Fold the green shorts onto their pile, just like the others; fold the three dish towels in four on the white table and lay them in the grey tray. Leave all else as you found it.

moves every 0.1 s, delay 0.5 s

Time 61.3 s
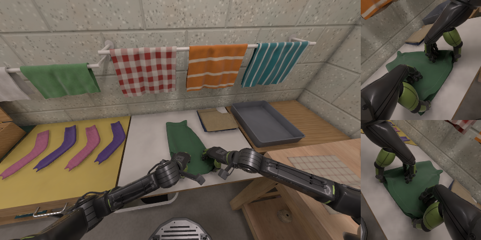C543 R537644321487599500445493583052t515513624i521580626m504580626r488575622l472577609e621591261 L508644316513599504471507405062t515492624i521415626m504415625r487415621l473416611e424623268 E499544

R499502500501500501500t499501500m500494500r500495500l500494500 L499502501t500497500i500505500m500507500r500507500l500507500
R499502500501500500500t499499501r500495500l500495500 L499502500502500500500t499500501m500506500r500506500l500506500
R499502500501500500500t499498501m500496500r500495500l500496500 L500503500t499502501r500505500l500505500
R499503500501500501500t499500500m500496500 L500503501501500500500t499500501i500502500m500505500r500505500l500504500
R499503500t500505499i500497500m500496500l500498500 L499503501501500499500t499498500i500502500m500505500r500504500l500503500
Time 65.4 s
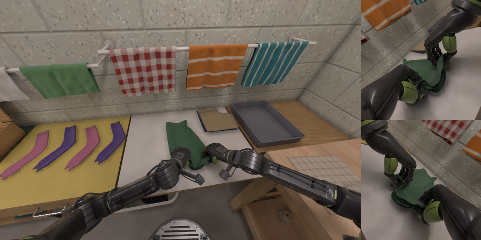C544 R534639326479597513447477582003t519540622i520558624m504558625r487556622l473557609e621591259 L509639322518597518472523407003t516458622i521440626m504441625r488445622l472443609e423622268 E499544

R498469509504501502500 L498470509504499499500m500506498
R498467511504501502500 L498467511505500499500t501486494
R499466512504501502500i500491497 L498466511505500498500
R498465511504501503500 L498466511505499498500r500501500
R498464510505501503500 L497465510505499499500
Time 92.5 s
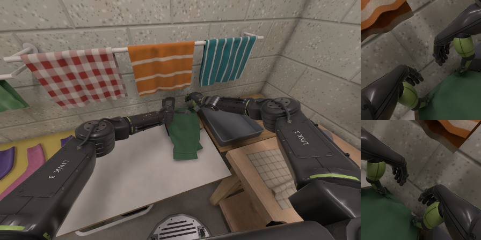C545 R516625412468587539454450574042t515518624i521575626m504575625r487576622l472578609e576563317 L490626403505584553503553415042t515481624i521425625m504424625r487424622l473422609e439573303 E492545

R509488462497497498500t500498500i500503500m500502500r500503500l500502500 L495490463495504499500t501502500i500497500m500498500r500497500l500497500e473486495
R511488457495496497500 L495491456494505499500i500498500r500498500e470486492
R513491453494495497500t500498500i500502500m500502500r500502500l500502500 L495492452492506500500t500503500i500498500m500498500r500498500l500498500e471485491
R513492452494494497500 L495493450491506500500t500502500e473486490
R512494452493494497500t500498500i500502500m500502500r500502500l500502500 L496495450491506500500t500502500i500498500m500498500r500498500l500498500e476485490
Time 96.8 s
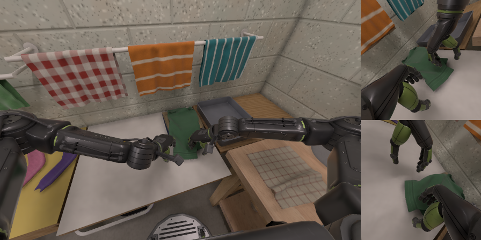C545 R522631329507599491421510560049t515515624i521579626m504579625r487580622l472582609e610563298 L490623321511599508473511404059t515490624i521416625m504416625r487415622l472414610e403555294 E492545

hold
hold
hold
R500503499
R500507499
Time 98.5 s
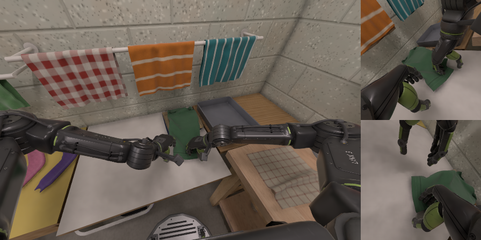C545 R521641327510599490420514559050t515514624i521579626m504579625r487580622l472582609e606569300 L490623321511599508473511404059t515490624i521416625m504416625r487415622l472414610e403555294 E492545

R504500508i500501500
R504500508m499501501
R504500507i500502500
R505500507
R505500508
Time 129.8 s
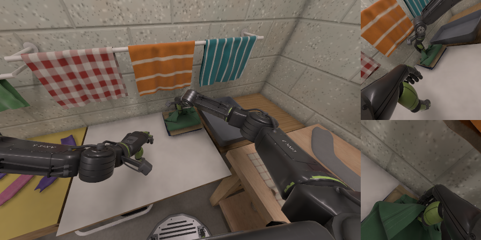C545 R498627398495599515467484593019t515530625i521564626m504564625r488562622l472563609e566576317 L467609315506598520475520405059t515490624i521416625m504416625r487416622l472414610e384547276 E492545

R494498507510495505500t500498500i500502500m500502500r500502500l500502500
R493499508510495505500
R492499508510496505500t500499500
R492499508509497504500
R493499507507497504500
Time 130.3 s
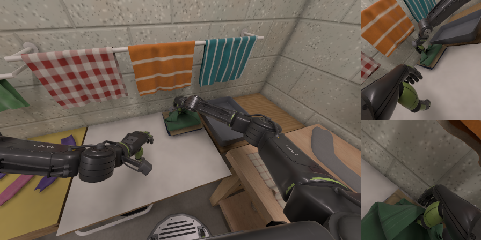C545 R497627401486595529462468587031t515524624i521570626m504570625r488570622l473572609e569581315 L467609315506598520475520405059t515490624i521416625m504416625r487416622l472414610e384547276 E492545

R494499507507497504500
R494500506506497503500
R494499506506498503500
R494498506505498503500t500501500i500499500m500499500r500499500l500499500
R495500504504498503500
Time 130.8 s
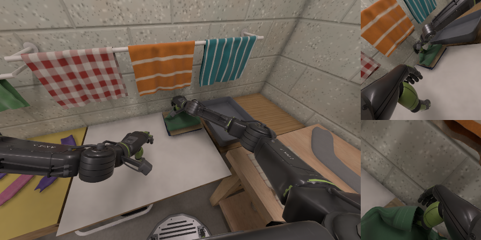C545 R492627406476587543459451577034t515523624i521571626m504571625r488572622l473573609e567586313 L467609315506598520475520405059t515490624i521416625m504416625r487416622l472414610e384547276 E492545

R495499504504498502500
R498500502502499501500
R500498500
hold
hold
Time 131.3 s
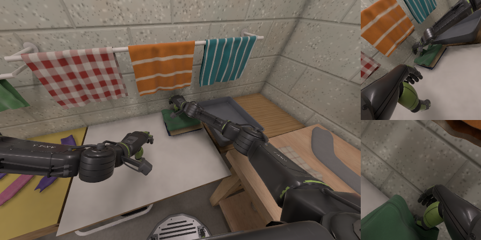C545 R488627410469581550458441569033t515523624i521571626m504571625r488571622l473573609e562590312 L467609315506598520475520405059t515490624i521416625m504416625r487416622l472414610e384547276 E492545

R501492498
R501485498501501500500t500499500i500501500m500501500r500501500l500501500
R503481497
R504481495500501500500t500499500
R505481494500501500500
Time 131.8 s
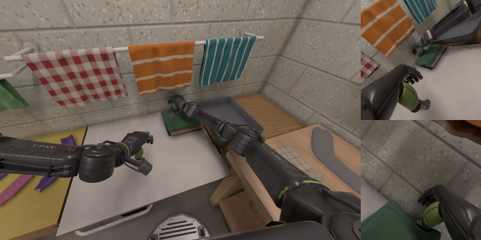C545 R487627411467579552458439567032t515524624i521570626m504570625r488571622l473573609e560591312 L467609315506598520475520405059t515490624i521416625m504416625r487416622l472414610e384547276 E492545

R506482493500501500500t500499500i500501500m500501500r500501500l500501500e513492502
R510484490499501500500e517492500
R514486485499501499500t500499500m500501500r500501500l500501500e522494498
R521488477497502498500
R528490471496502498500t500498500i500501500m500501500r500501500l500501500
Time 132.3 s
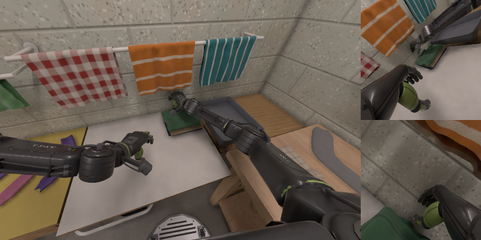C545 R488620410468579553459438567033t515523624i521571626m504571625r488571622l473573609e564589312 L467609315506598520475520405059t515490624i521416625m504416625r487416622l472414610e384547276 E492545

R533490466495502497500
R536491463493502497500i500501500m500501500r500501500l500501500
R536489464493502497500
R534488466494502497500i500501500m500501500r500501500l500501500
R533485468494502497500e535478485
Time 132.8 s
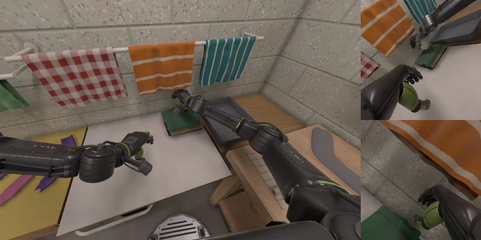C545 R496612402471581552460441570035t515522624i521572626m504572625r488573622l473574609e575587311 L467610315506598520475520405059t515490624i521416625m504416625r487416622l472414610e384548276 E492545

R532484470494502497500e531477485
R531483471494502497500
R530483472494502497500
R529483473494502497500
R527483475495502498500t501499500r500501500l500501500
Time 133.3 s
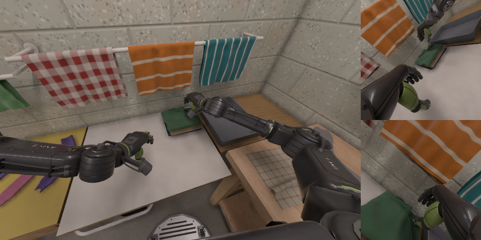C545 R513608385477586545461450577038t514520624i521573626m504573625r487574622l473576609e597582303 L467610315506598520475520405059t515490624i521416625m504416625r487416622l472414610e383548276 E492545

R525484478495501498500
R522485481496501498500
R513490488497501499500
hold
hold
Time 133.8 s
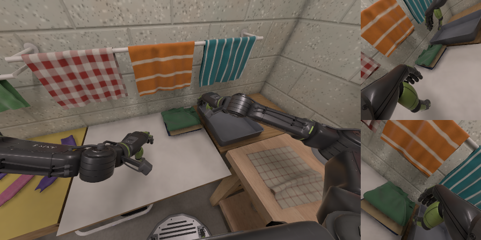C545 R531599368484592536462461584039t514520624i521574626m504574625r487574622l473576609e612571293 L467610315506598520475520405059t515490624i521416625m504416625r487416622l472414610e383548276 E492545

hold
hold
hold
R502489499501500500500 L503488502502498500500t500499500i500501500m500501500l500501500e505491505
R504480500502499500500t500499500i500501500m500501500 L505477506503497500500m500501500r500501500e508484507
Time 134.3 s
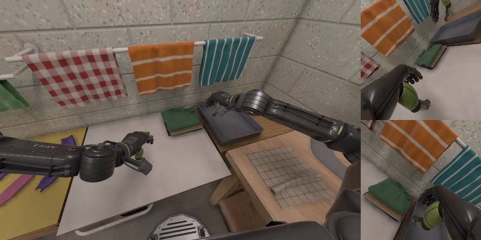C545 R538594362486594532463465586039t515519624i521574626m504574625r487575622l473577609e619566286 L467610316506598520475520405059t515490624i521416625m504416625r487416622l472414610e383548276 E492545

R505474501 L507470508504496499500t500494500i500503500e509482507
R505472501501499501500m500501500l500501500 L507468508504496499500t500499500i500501500r500501500l500501500e510482506
R505471502502498501500 L508466509505496499500t500495500i500503500m500502500e510481506
R506470502502498501500i500501500m500501500r500501500 L509465511505496499500t500499500i500501500m500501500r500501500l500501500e513481507
R506468503502499501500 L509464513504495500500t500501500m500502500e513478507
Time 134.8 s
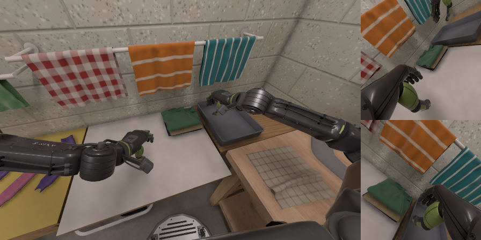C545 R539592362486594532462465586039t515519624i521574626m504574625r487575622l473577609e619565286 L468606317505598521477522405058t515490624i521417625m504417625r487416622l472415610e384546277 E492545

R506467504502499501500t500499500 L510463513504495500500t500501500r500502500l500501500e515478507
R505467504502498501500 L510462514505495499500t500501500e515478505
R505466504502498501500l499501500 L510460515505495499500t500499500i500501500l500501500
R504466505502499501500 L511460516505494499500m500501500
R505465506503499501500t500499500i500501500m500501500r500501500l500501500 L512461516504494500500r500501500l500501500
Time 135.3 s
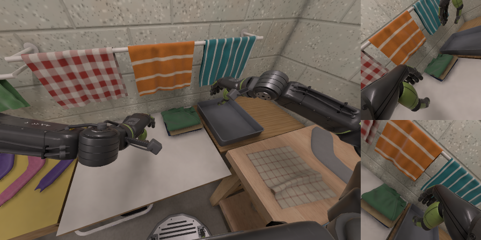C545 R542577364484592534461462584042t515519624i521575626m504575625r487576622l473578609e621560285 L472589323505596529485530406052t515485624i521420625m504418625r487418622l472416610e389536280 E492545

R505466506 L512461517504495500500m500501500
R504467506502498500500 L512460518504495500500r500501500e520479503
R503468507502498501500 L511462518504494500500t500495500i500503500m500501500e522479502
R503468508502499501500e493488508 L512463518504494500500t500499500i500501500r500501500l500501500
R502468510502499501500e491489511 L512464518503495500500t500495500i500503500m500502500
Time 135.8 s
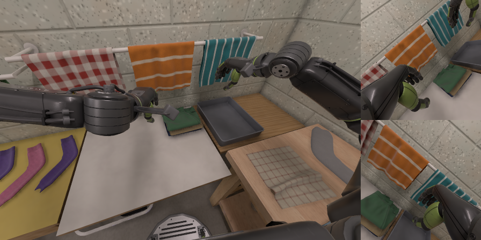C545 R545559367481591537459458581043t515518624i521576626m504576625r487576622l472578609e620556286 L478569332502593537495537407051t515486624i521420625m504420625r487419622l472417610e398524283 E492545

R502469511502499501500e488490514 L512464518503495501500t500501500i500500501m500501500r500501500
R501472514502499500500e488490513 L512465519503495501500i500499500
R501473515502499500500t500499500r500501500l500501500 L512468519503495500500i500499500r500501500
R500473515502499501500 L511468518503495500500
R499473515502499501500 L511469517503495500500
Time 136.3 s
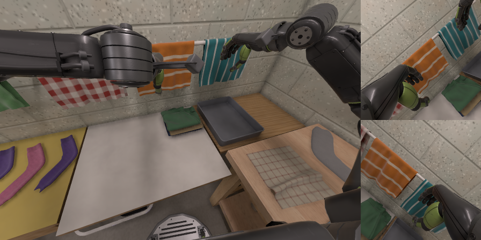C545 R547542372479589540458455578044t515517624i521576626m504577626r487577622l473579609e617550290 L485548342498590543504543410047t515483624i521422625m504421625r487420622l472419610e409513285 E492545

R499476516 L511471518503496500500
R499478516501499500500 L510473517503496500500t500499500i500501500l500501500
R498479515 L509475516502496500500t500499500m500501500
R498481514502499501500i500501500m500501500 L509478515502497500500t500499500e525494500
R498483513 L508479513502497500500t500501500
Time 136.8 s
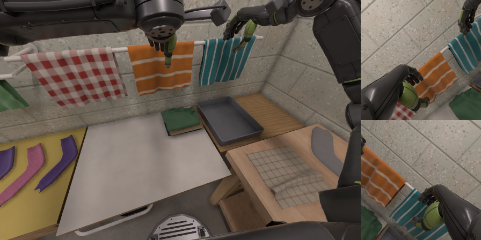C545 R548528380476588542456452576045t515517624i521576626m504577626r487578622l473580609e610545297 L492531353492588546512547412048t515484624i521422625m504422625r487421622l472419610e422507286 E492545

R499485511 L507482511502497500500t500501500
R499490506 L504489506
hold
hold
hold
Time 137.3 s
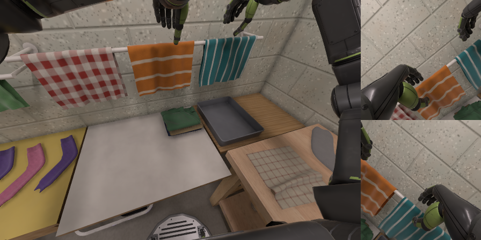C545 R548517389474587543455450574046t515517624i521577626m504577626r487578622l473580609e601539304 L497518363489587548518549415046t515483624i521423625m504422625r487422622l472420610e436503287 E492545

R499499498
L499499499
R498499498
hold
hold
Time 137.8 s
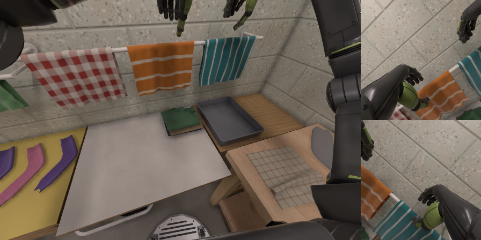C545 R548514392474587543455450574046t515517624i521577626m504577626r487578622l473580609e597536306 L499514366488586549519550416047t515484624i521423625m504423625r487422622l472420610e441502287 E492545

hold
B502498495
B507492481
B513484462
B517478449
B518477445
B516479450
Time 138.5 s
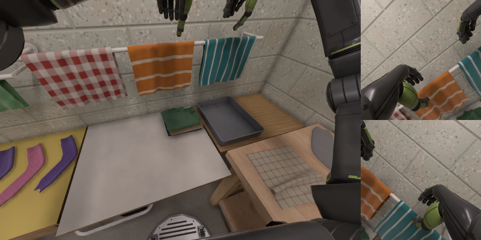C545 R548514392475587543455450574046t515517624i521577626m504578626r487578622l473580609e597536306 L499514366488586549519550416047t515484624i521423625m504423625r487422622l472420610e441502287 E492545

B512485464
B505494484
hold
hold
L497499499500500499500
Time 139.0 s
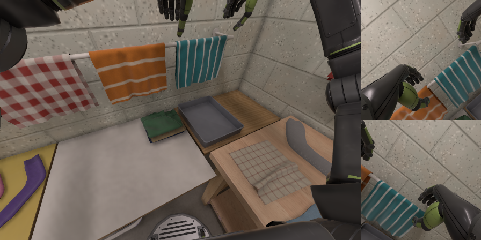C545 R548515392474587543456450575046t515517624i521577626m504578626r487578622l473580609e594536306 L499515366488587549519550416047t515484624i521423625m504423625r487422622l472420610e439503284 E492545

hold
hold
L503500500
hold
hold
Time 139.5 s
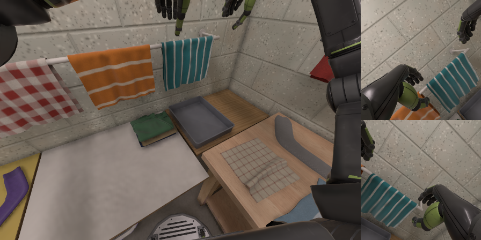C545 R547513391475586543455450574046t515517624i521577626m504578626r487578622l473580609e598536306 L498513365488586549520551416047t515484624i521423625m504423625r487422622l472420610e441502287 E492545

hold
R494502508 L494502508
R491505519 L492506519500499500500
R487508526 L490508526
R485508527 L488508526500499500500
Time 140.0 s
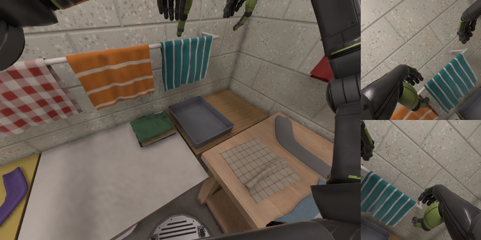C545 R548514392474587543456450574046t515517624i521577626m504578626r487578622l473580609e597536305 L499514366488586549520550416047t515484624i521423625m504423625r487422622l472420610e441502287 E492545

R485508525 L486509525500498500500
R486508523501499500500 L487509524
R487509520 L489510522501499499500
R488511519 L491511519e506510507
R490511516 L493512516
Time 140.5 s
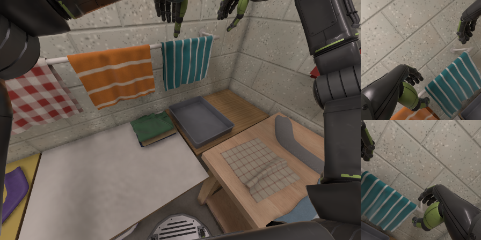C545 R544516399474587543455450574046t515517624i521577626m504578626r487578622l473580609e591535309 L496516373488587549520550416047t515484624i521423625m504423625r487422622l472420610e442505290 E492545

R491512513 L493512514
R493511509 L494512511500499500500e503517510
R493512507 L495512508
R494512506 L496513507
R495512504 L497511505
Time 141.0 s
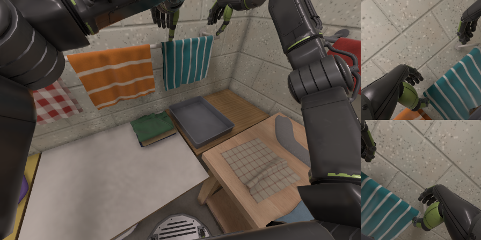C545 R537523413474587542454450574046t515517624i521577626m504578626r487578622l473580609e579534314 L491523387487587548523550416047t515484624i521423625m504423625r487422622l472420610e444511293 E492545

R496509501 L498510502
R497508499 L499508500
R499504498 L499504499
hold
R499499497
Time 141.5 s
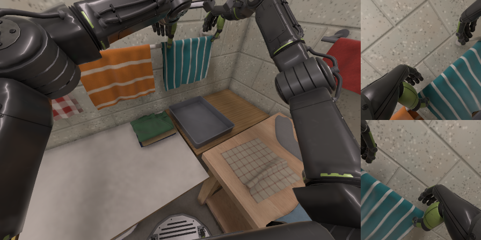C545 R534530418474587543455450574046t515517624i521577626m504578626r487578622l473580609e573536316 L488530393487587548523550416047t515484624i521423625m504423625r487422622l472420610e445517297 E492545

hold
hold
hold
hold
hold
hold
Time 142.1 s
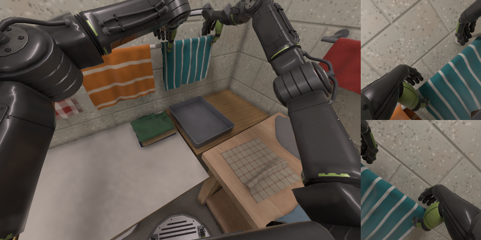C545 R534533419474586543455450574046t515517624i521577626m504578626r487578622l473580609e574539317 L488533394487587548523550417047t515484624i521423625m504423625r487422622l472420610e444519298 E492545

L499499497
hold
L498499498
hold
Rt500505500i500494500m500495500r500495500l500496500 Lt500495500i500505500m500505500r500505500l500503500
hold
Rt500505500m500495500r500495500l500496500 Lt500495500i500505500m500505500r500505500l500503500
Rt500504499i499498499m500499499l500497500 Lt500498500i500501500m500501500r500503500l500504500
Rt500501500m500499500 Lt500494499i500503499m500502499
Lt500499500i500502500m500501500
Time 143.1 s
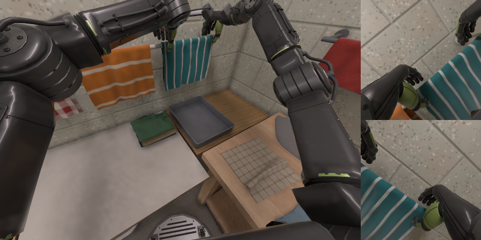C545 R534533419474587543455450574046t515517624i521577626m504578626r487578622l473580609e574539317 L488533394487587548523550417047t515484624i521423625m504423625r487422622l472420610e444519298 E492545

Rt500503500i500497500m500496500r500495500l500496500 Lt500495499i500504500m500502500r500505500l500506500
Rt500504500m500495500 Lt500497500i500503500m500504500l500504500
Rt500504500m500495500l500496500 Li500503500m500505500l500504500
Rt500501500i500501500m500499500 Lt500500501i500501500m500500501
Rt500505499i500498500m500499499 Lt500495500i500503500m500501500r500504500l500505500
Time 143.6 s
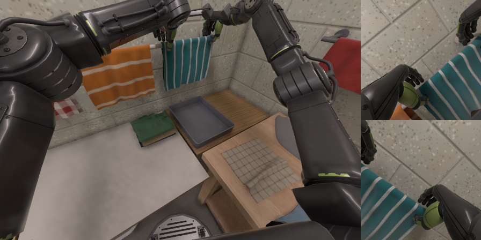C545 R534533419474587543455450574034t515523624i521571625m504572625r487572622l473574609e574539317 L488534394487587548523550417033t515477624i521429625m504429625r487428622l472426610e444519298 E492545

Rt500501500i500501500m500499500 Lt500499500i500501500r500505500l500505500
Rt500505499i500498500m500498500r500496500l500495500 Lt500495498i500503499m500504499r500505500l500505500
Rt500506499i500497500m500497500 Lt500501500i500499500m500501500r500497500l500497499
Rt500503500m500495500r500495500l500495500 Lt500497500i500503500m500504500r500502500l500502500
Rt500501501i500497500 Lt500499501m500504501
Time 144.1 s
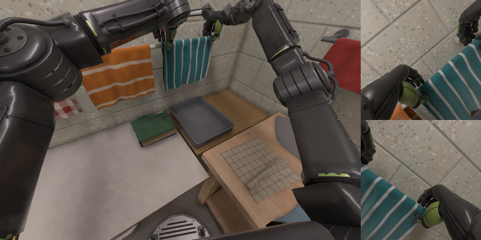C545 R534533419474587543455450574027t515526624i521569625m504567625r487567622l473569609e574539317 L488534394487587548523550417027t515474624i521433625m504432626r487433622l472431610e444519298 E492545

Rt500501501i500497500m500497500 Lt500497500i500504500m500505500
Rt500502500i500497500 Lt499500500i500499500m500500499r500503500l501503500
Rt500501500i500499501m500499500r500498500l499498500 Lt500495499i500503499m500501499r500503500l501503500
Rt500505499i500499500m500498500r500496500l499496500 Lt500491498i500505499m500502499r500503500
Rt501510498i500497499m500496499l500496500
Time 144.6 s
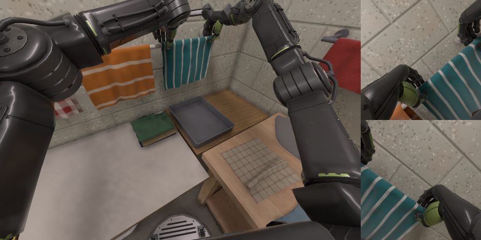C545 R534533419474587543455450574018t515531623i521565625m504564625r487563622l473565609e574539317 L488534394487587548523550417021t515471624i521435625m504435625r487436622l472434609e444519298 E492545

Ri500496499r500496499
Rl500498500 Ll500501500
Rt501510497i500496499m500496499 Lr500501500
hold
hold
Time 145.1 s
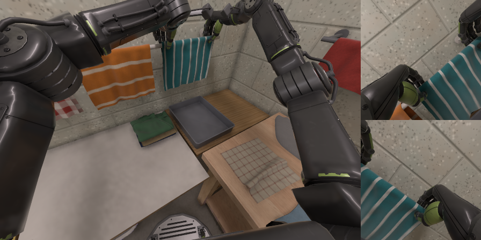C545 R534533419474586543455450574016t515531625i521563625m504562626r487561622l472561609e574539317 L488533394487587548523550417016t515468624i521437625m504439625r487442622l473440610e444519298 E492545

Rr501497499 Lm500502500
hold
Li500505499
Lt500492498r500502499
Ll500501500
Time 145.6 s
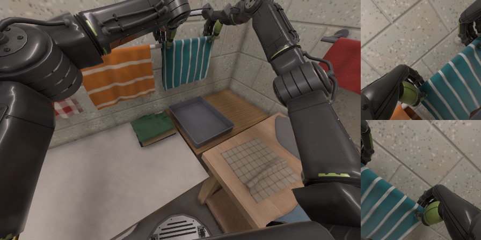C545 R534533419474586543454450573015t515532624i521562625m504561626r487560622l472558609e574539317 L488533394487587548524550417016t515468624i521437625m504439625r487442622l473441610e444519298 E492545

Lt500491498i500506498m500503499
hold
hold
hold
R499499498 L499499498
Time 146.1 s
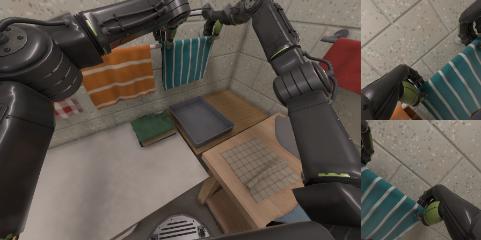C545 R534533419474586543454450573015t515532624i521562625m504561626r487560622l472558609e574539317 L488533394487587548524550417015t515468624i521437626m504439625r487443622l473441610e444519298 E492545

R499497497 L499498498
R499496497 L499497497
R500496496 L499496497
R500495496 L499495497
R500495496 L499496497r500501500
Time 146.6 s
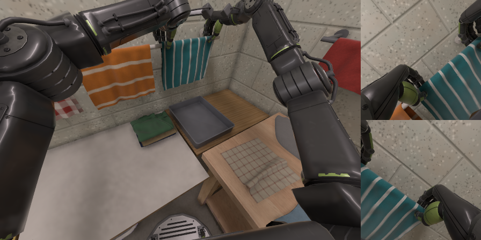C545 R534533419474586543454450573015t515532624i521562625m504561626r487560622l472558609e574539317 L488533394487587548523550417015t515468624i521437625m504439625r487443622l473442610e444519298 E492545

R500496497t500507498 L499496497l500501500
R499496498t500507498m500496498 L499497497t500496499m500501500
R499497498 L499497497
R499497497 L499496497i500502500r500501500
R500496496l500499500 L499495497t500498499m500501500
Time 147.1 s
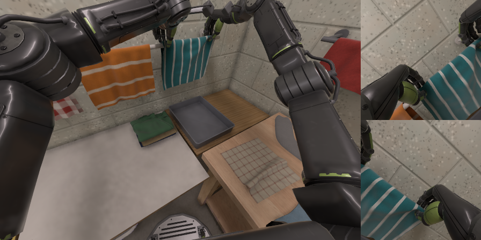C545 R534532418474587543454450574012t516534624i521561625m504561626r488558622l472558609e574538317 L489532393487587548523550417009t515464624i521441624m504441624r487444621l473442610e444519298 E492545

R500496496i500499500 L499496497l500501500
R500496496 L500496496r500501500
R500496496 L499496496
R500496496t500501500m500499500 L499496496
R500496496 L499497497
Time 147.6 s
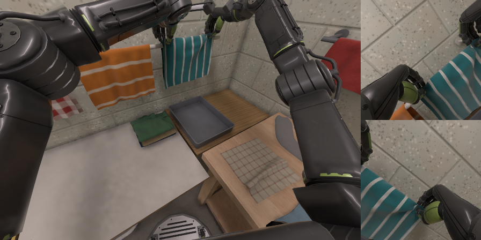C545 R534531418474587543455450574002t516541622i521559624m504557624r488557621l472558609e574537316 L489531392487587548524550417002t515460622i521443624m504442624r487445621l473443610e444518297 E492545

R500496496 L499497497
R499496497t500501500i500499500m500499500l500499500 L499496497
R499497497
Rt500502500
Ri500498500m500499500 L499499498
